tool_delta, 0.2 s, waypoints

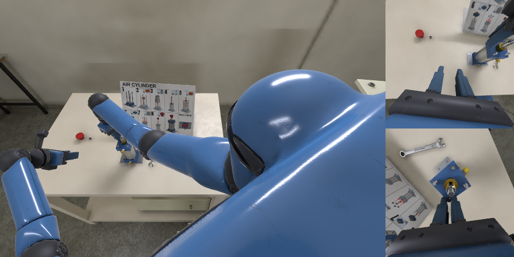R -365 708 505, 0 100 0, -47 0 -88, 12. L -521 669 380, 9 82 56, 99 0 -16, 30. Base. Head -48 52. Camera 877, 0 79 62, 100 0 0

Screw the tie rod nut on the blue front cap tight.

R501496500500500558488 L500500500 B500500500 E500500
